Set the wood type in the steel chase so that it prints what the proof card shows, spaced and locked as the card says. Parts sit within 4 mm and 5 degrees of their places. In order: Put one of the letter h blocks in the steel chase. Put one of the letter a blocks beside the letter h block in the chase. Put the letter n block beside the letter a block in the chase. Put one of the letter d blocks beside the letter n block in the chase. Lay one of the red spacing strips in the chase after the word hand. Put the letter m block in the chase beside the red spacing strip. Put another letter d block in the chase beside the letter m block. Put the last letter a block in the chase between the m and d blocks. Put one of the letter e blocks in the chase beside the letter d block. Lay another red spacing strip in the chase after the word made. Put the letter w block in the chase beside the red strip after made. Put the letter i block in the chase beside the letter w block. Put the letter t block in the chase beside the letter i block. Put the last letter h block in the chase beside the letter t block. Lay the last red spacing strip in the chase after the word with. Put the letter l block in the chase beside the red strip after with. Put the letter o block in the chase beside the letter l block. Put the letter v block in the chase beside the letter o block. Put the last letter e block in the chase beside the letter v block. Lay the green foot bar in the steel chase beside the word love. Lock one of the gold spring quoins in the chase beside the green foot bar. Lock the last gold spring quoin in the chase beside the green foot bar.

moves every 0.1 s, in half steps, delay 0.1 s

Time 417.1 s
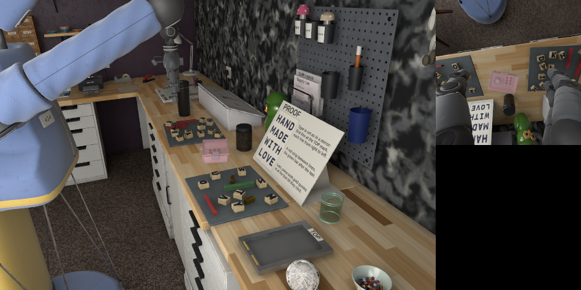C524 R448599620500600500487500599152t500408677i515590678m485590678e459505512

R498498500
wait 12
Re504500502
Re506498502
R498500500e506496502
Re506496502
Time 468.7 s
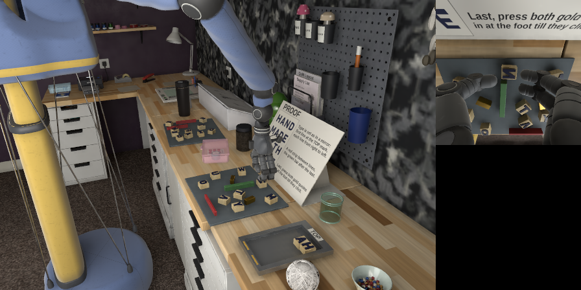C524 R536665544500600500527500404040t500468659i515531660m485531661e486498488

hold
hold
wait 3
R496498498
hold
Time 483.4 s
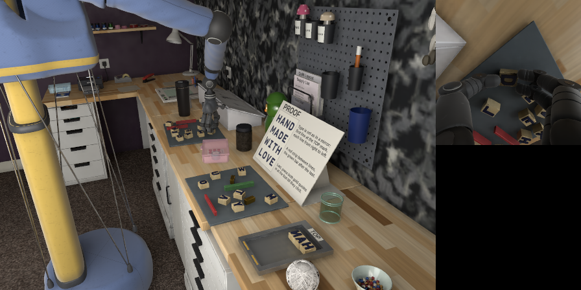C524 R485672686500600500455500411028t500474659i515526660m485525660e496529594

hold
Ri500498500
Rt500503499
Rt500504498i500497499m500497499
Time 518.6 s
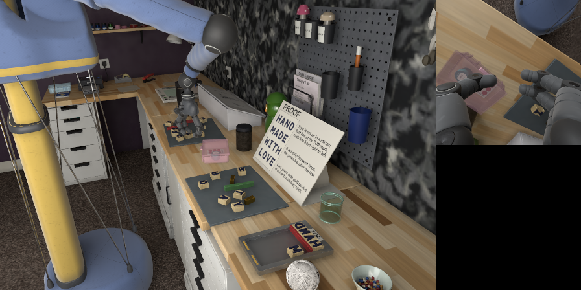C524 R458655635500600499434500575041t500468659i515531660m485531660e498532546

R441506617502522498500e492536623
R443508613502522498500e487532619
R453518592500520500500e490510609
R463530567500516500500e490504583
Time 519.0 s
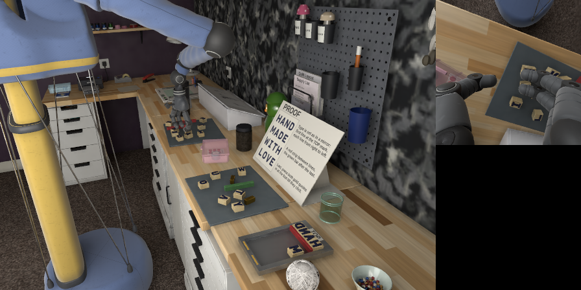C524 R446657660500600499448500585041t500468659i515531660m485531660e496538574

R479532538502512500500e489512541
R487530513502506500500
R494518500502502500500
R498506498
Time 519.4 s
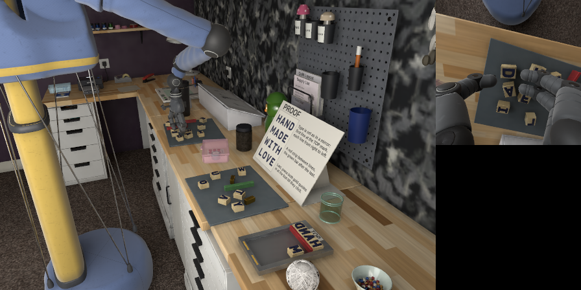C524 R442664667500600499454501589041t500468659i515531660m485531660e494540580

R500500500
hold
hold
hold
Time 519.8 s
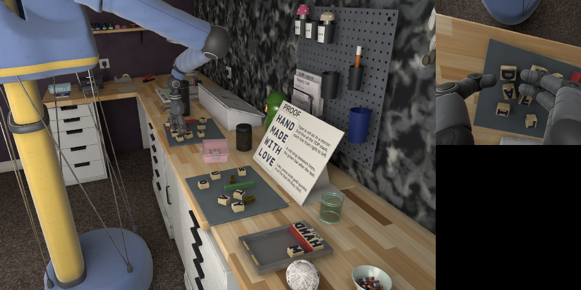C524 R442665667500600500454500589041t500468659i515531660m485531660e494541580

hold
hold
R498500498
hold
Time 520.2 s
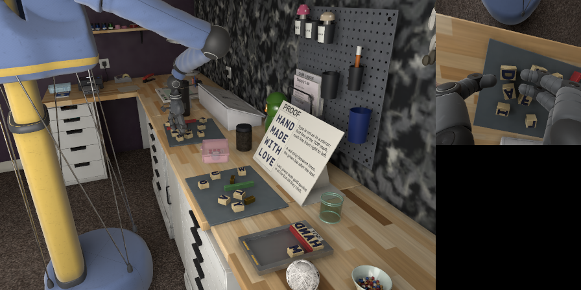C524 R442665667500600500454500589041t500468659i515531660m485531660e494541580

hold
hold
R498512498
R498526498500498500500
R496526498
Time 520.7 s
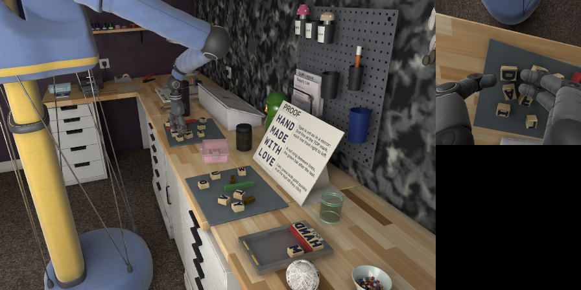C524 R443667666500600500454500589041t500468659i515531660m485531660e493542579

R496518500
R498510500
R498504500
hold
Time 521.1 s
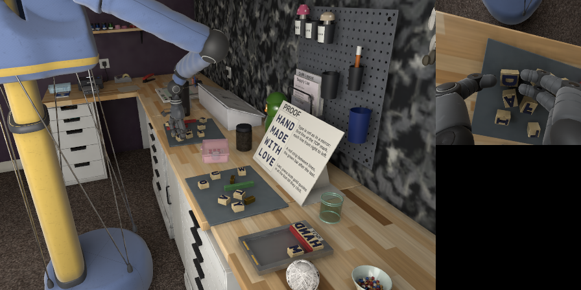C524 R442671666500600500454500589041t500468659i515531660m485531660e492544579

hold
Rt500506500i500496500m500496500
Rt500512500i500488500m500488500
hold
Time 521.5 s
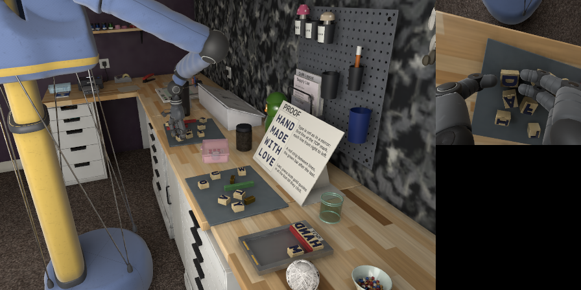C524 R442671666500600500454500589032t500473659i515527660m485527660e492544579

Rt500500499i500500499m500500499
R498500500t500502497i500500498m500500498
Ri500499498m500500498
Rt500504498i500497499m500497499
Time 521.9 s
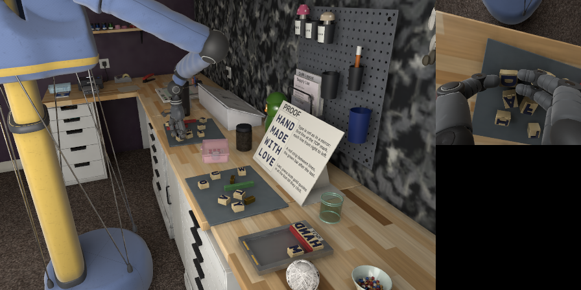C524 R442672666500600500454500589028t500474658i515526659m485526659e492544579

Ri500496499
Rt500504499m500496499
Rt500505499i500495499m500495499
Rt500506498i500495498
Rt500507497i500495498m500495498
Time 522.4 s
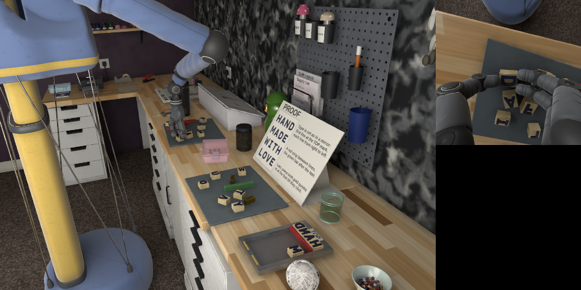C524 R442671666500600500454500589028t500474659i515525660m485525660e492544579

Rt500508497i500494498m500494498
R498496500
R498480500
R498464496t500509496i500492497m500492497
R506450475
R514446447498498500500e524460450
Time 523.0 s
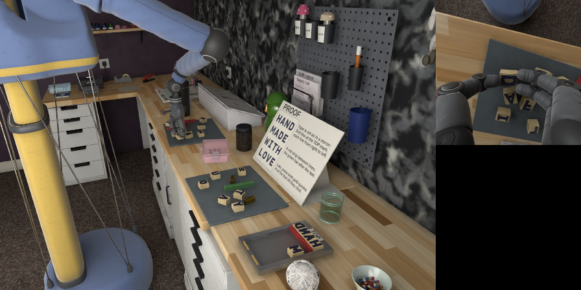C524 R443666665500600500454500589027t500475659i515525660m485525660e494541576

R527458414498494500500e526458416
R538474391500490500500e519462384
R539484381500484500500e512464373
R541486382498480500500e508460371
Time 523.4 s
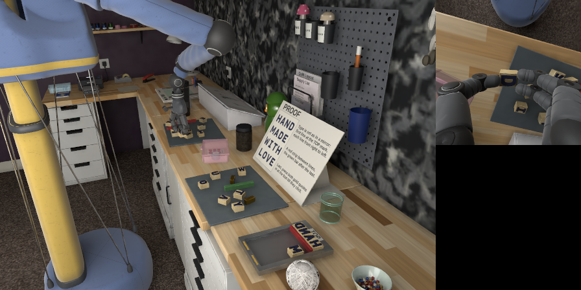C524 R450658645500600500449500586027t500475659i515525660m485525660e498532553

R543486384498478500500e502456369
R545484386500476500500e492454368
R543486382498476500500e483456365
R543488378498476500500e475456362
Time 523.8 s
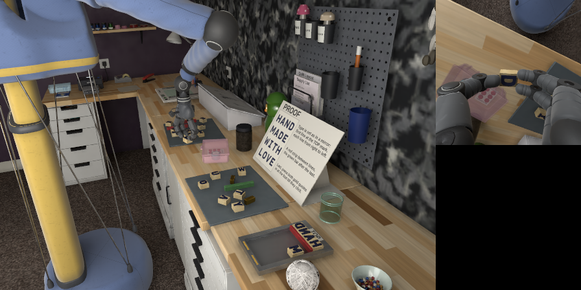C524 R460656619501600500434500575027t500475659i515525660m485525660e497522525

R541490376500476500500e465454362
R539490377500478500500e458452367
R541488376498478500500e452452371
R543488380498478500500e449452382
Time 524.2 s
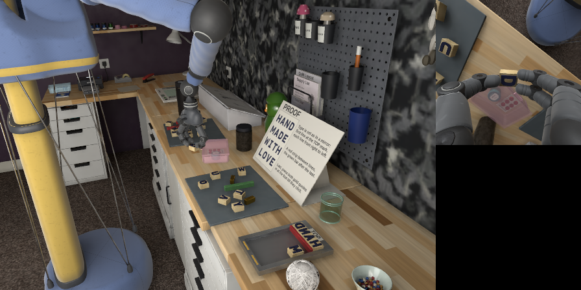C524 R469654591500600500422500562027t500475659i515525660m485525660e488512496

R547488382500478500500e443450388
R551490386500476500500
R551492388500476500500
R553492388500478498500
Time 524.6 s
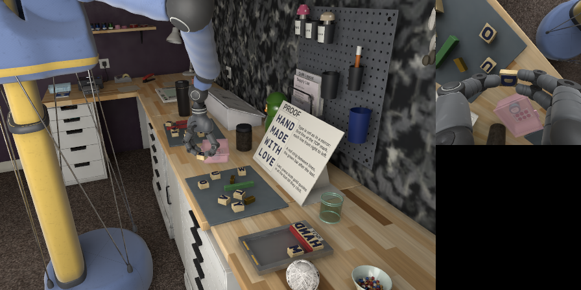C524 R480652565500600500412500547027t500475659i515525660m485525660e475502473

R556496389500478498500e444464430
R558500389498476500500e453466443
R566498391498476500500
R568500388500476498500
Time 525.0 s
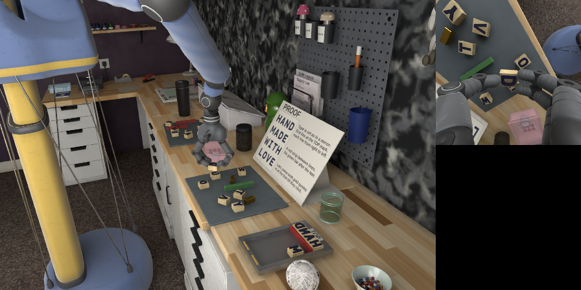C524 R493652540500600500405500530027t500475659i515525660m485525660e464495460

R570502390500476498500
R570502390500478498500
R566502393500478498500
R564504393498476498500e491490491
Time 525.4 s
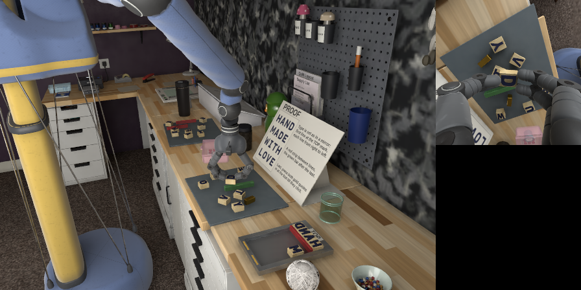C524 R509653515500600500401500513027t500475659i515525660m485525660e456492453

R564504393498476498500
R566502397500478498500
R564502393498478498500
R566502395498476498500
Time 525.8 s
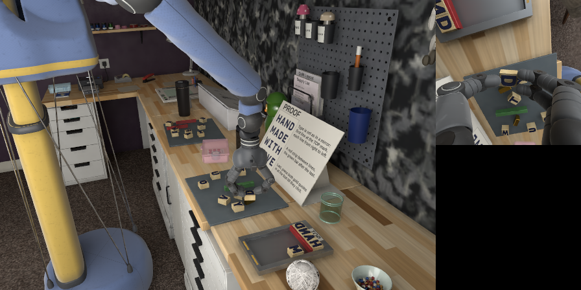C524 R524655491500600500400500495027t500475659i515525660m485525660e456491452

R566502395498476498500
R564506399498478498500e532514530
R552516416500480498500
R539526437498482498500
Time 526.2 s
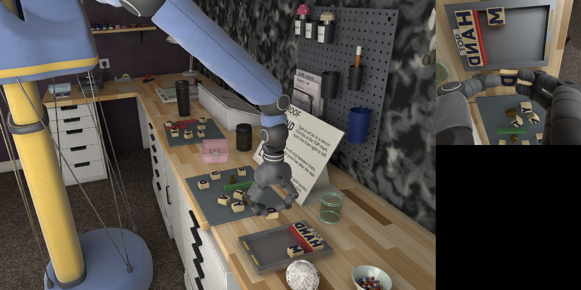C524 R537657470500600500402500479027t500475659i515525660m485525660e459493455

R521532462498488498500
R507526487498492498500
R498514498
R496506502
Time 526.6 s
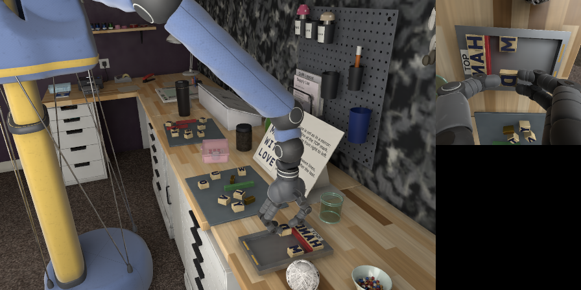C524 R543663460500600500405500468027t500475659i515525660m485525660e464498461

hold
R498496502
hold
Rt500510494i500493497m500493497
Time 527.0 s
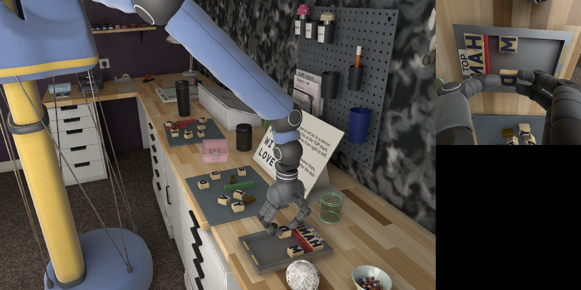C524 R543665460500600500405500468027t500475659i515525660m485525660e465498461

hold
hold
R496494502
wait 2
R498496502
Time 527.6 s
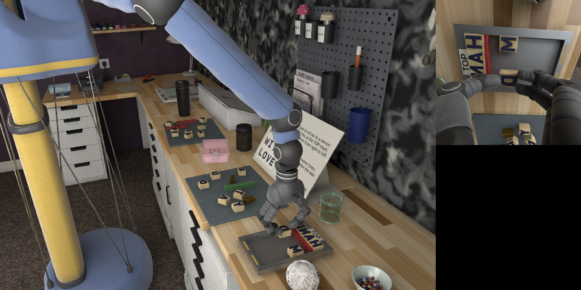C524 R543664461500600500405500468027t500475659i515525660m485525660e464498461

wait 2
R496508500
R496520500
R496522500
R496518500
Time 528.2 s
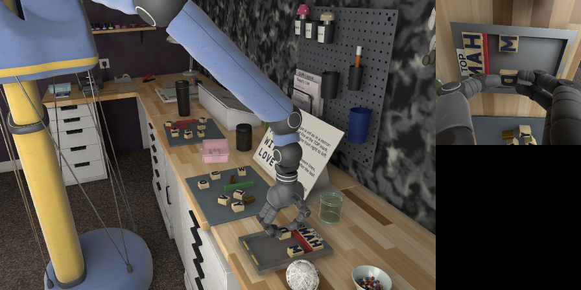C524 R543668461500600500405500468027t500475659i515525660m485525660e466501463

R498512502
R498506500t500507496i500494498m500495498
Rt500502499i500498500m500498500
Rt500499500i500501500m500501500
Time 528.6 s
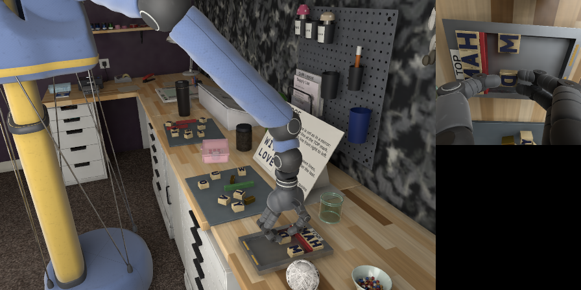C524 R543671461500600500405500468027t500475659i515525660m485525660e467502464

Rt500497500i500502500m500502500
Rt500496500i500504500m500504500
Rt500496500i500503500m500503500
hold
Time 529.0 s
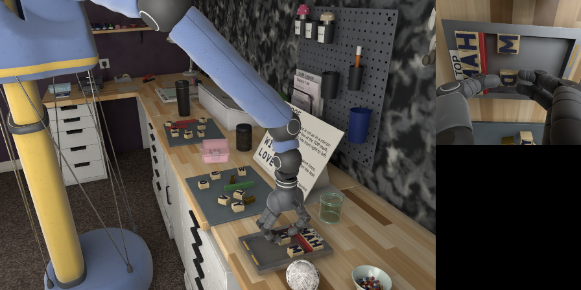C524 R543671460500600500405500468033t500472659i515528661m485528660e467502464

hold
hold
hold
R496478500
R494460504
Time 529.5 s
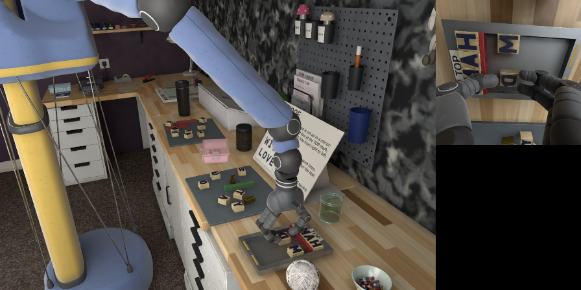C524 R543670461500600500405500468035t500470659i515529661m485529660e466501463

R488448525
R478444554t500497500i500502500m500502500
R465456587500498502500
R453472612500496502500e500486498
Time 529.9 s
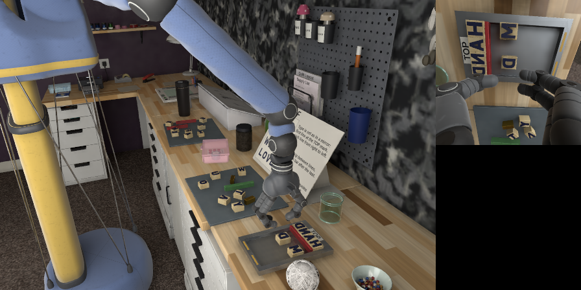C524 R540660468501600499405501468038t500469659i515529661m485529660e462496458

R449480624500494500500e506490504
R449482620502494500500
R445482619502494502500
R443482621500494502500
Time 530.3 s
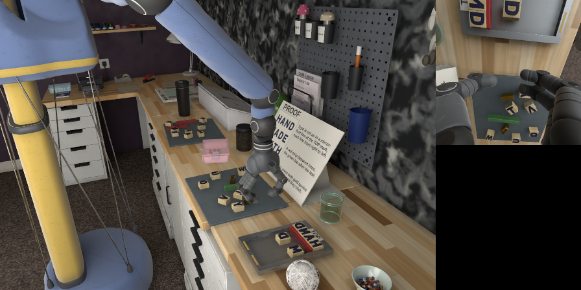C524 R528656498501600499407501464040t500467659i515530661m485530660e461492456

R445482621500494502500
R445482617502494502500e526502524
R445484617502494502500
R447486620500492502500
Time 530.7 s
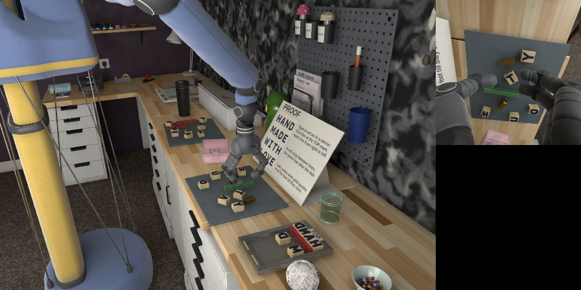C524 R516652525501600500409501459040t500467659i515530661m485530660e465493461

R449486620500492502500
R449486624500494500500e546512551
R447488620500494500500e549516558
R445492619500494502500e549520562
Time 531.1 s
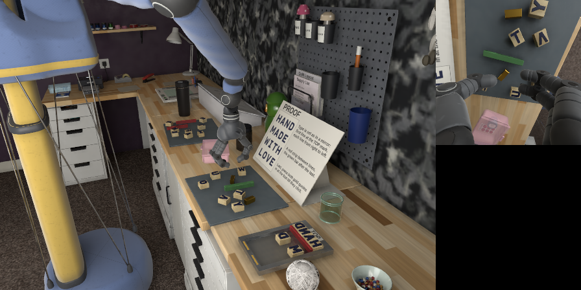C524 R506650548501600499411501455040t500467659i515530661m485530660e472495469

R445494617502494502500e549518568
R447494622502492500500
R447496622500492500500
R447500620500494502500
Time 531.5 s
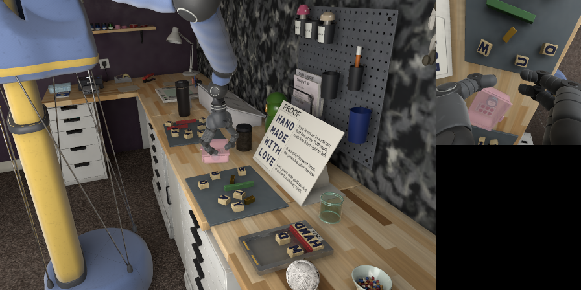C524 R494650578501600500413500450040t500467659i515530661m485530660e487501490

R447502620500494502500e548532603
R447506618500494500500e546528607
R449506620500494500500e541530611
R449508620500494500500e535532616
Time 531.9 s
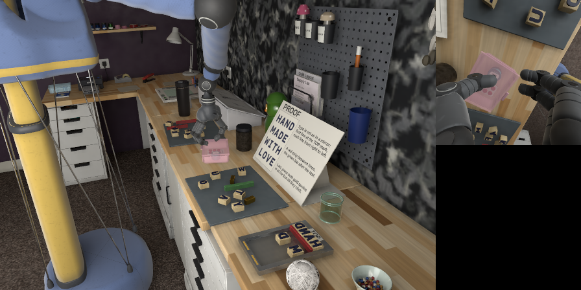C524 R483651605500600500416500446040t500467659i515530661m485530660e497508514

R451508620500494500500
R449506620500492500500
R445506621500492500500
R443506619502494500500e509528622
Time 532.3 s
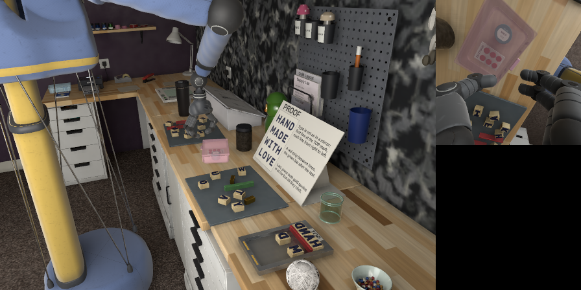C524 R472653631500600499419499442040t500467659i515530661m485530660e503516542

R443508617502494500500
R445510617500494500500
R447514618500494498500
R449516616500494498500e481530622
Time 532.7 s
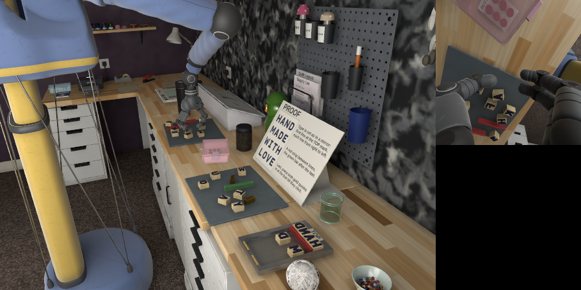C524 R460656658500600500421500438040t500467659i515530661m485530660e502523570

R455522596500494500500e480526600
R467528571502494500500
R481530538
R493526513502498498500
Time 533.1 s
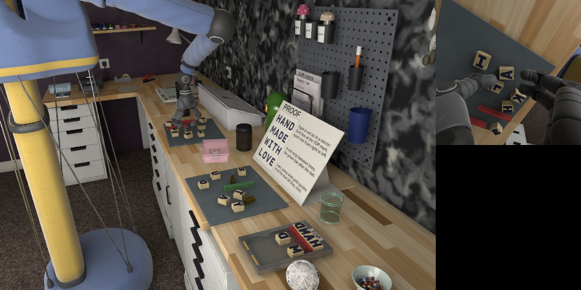C524 R453663674500600499424499435040t500467659i515530661m485530660e497528588

R498518500
R498506500
R498500500500500500500
hold
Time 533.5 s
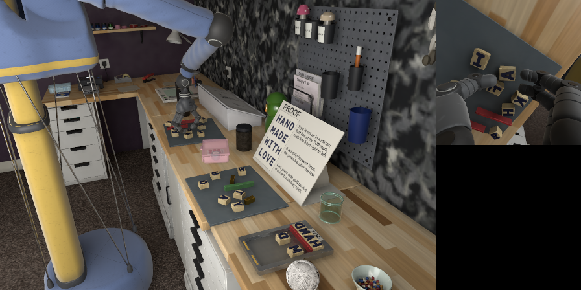C524 R453665674500600500424500435040t500467659i515530661m485530660e497530588

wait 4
R498498500
hold
hold
R500512502500498500500
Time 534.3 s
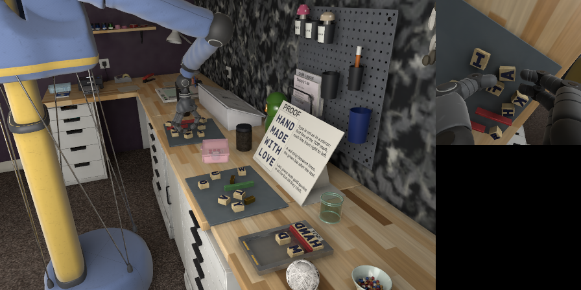C524 R453665674500600500424500435040t500467659i515530661m485530660e497530588

R502526502
R500526502500498500500
R496518500
R496510500
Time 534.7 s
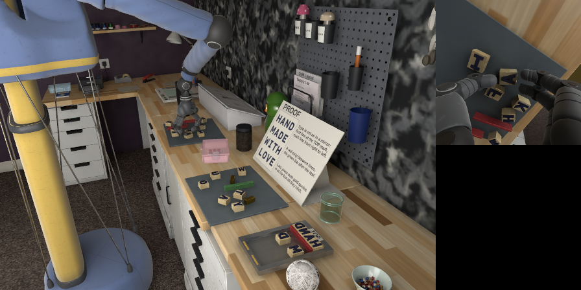C524 R454670674500600500425500434040t500467659i515530661m485530660e495533589

hold
R498498502
Rt500506500i500495500m500495500
Rt500513500i500488500m500488500
Rt500504499i500498499m500498499
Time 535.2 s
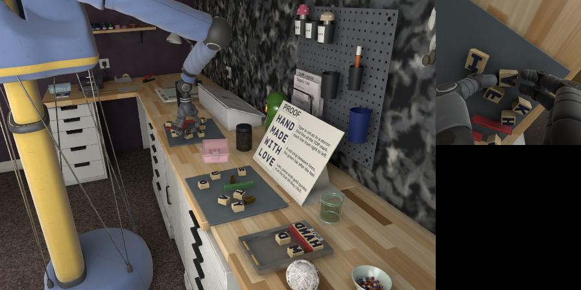C524 R454672674500600500425500434035t500470659i515528661m485528660e495534589

Rt500500499i500497499m500497499
Rt500500498i500497499m500498499
Rt500503498i500494498m500494498
Rt500504498
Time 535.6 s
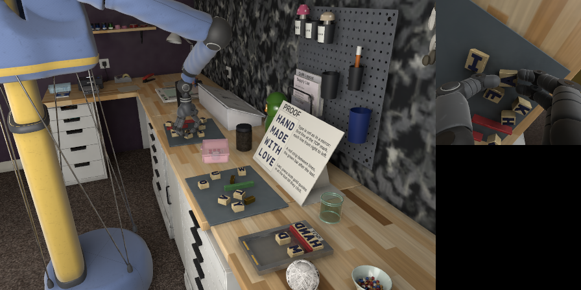C524 R454672674500600500425500434028t500473658i515523660m485523660e495534589

Rt500506497i500494498m500494498
Rt500507497i500494498
Rt500508497i500493498m500493498
hold
Rt500509496i500492497m500492497
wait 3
R498482500
R498462496
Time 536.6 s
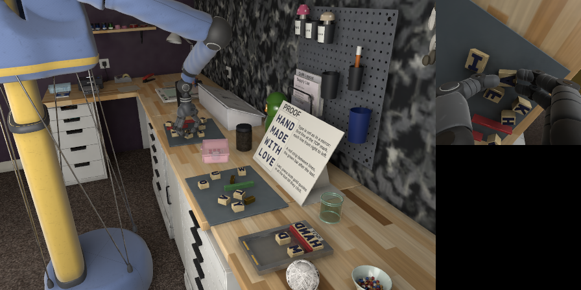C524 R454671674500600500425500434027t500473659i515523660m485523660e495534589

R506444479
R515436455e526454450
R530442421500502500500e530450417
R538454397e526456394
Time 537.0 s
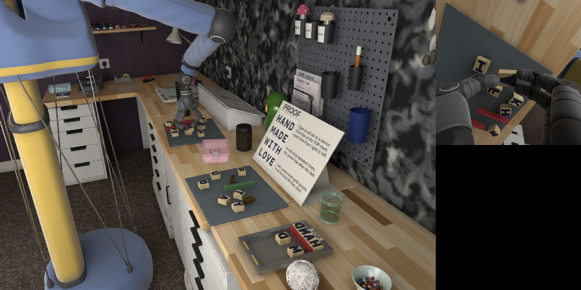C524 R457659667500600500425501434027t500473659i515523660m485523660e499526582

R543464386498504500500e520462376
R545470384498506502500e512464373
R547474386498506502500e504464371
R549478386498506500500e496468370
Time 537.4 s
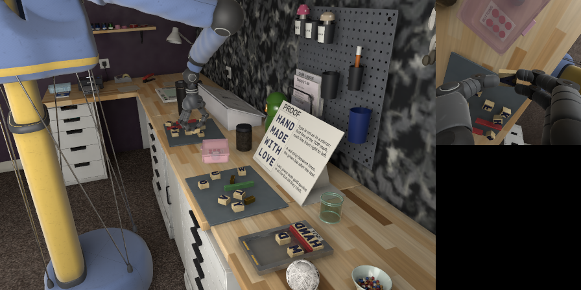C524 R467652641500600500423500436027t500473659i515523660m485523660e504517556

R547486386500506500500e488468373
R545490386500506500500e482468373
R547492386498506500500e474474378
R545496384498506500500e468474378
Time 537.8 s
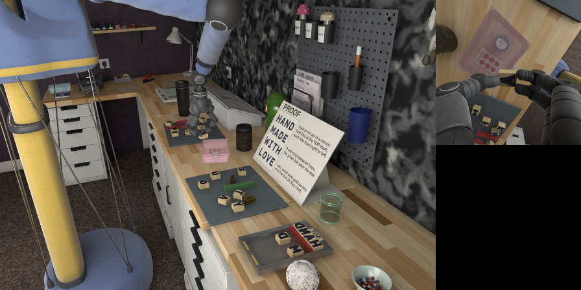C524 R478649616500600500420500440027t500473659i515523660m485523660e501510528

R547496380498508500500e462470379
R547496382500508500500e457470387
R547496384500506500500
R545496384500506498500
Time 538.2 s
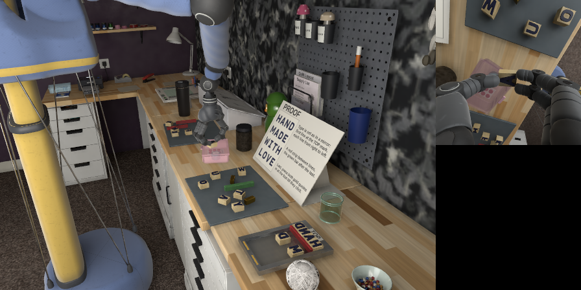C524 R490649586499600500417500445027t500473659i515523660m485523660e490502496

R545496384500506498500
R545498384500506500500e447476414
R547500384498506500500e450476424
R549500384498506498500e448482430
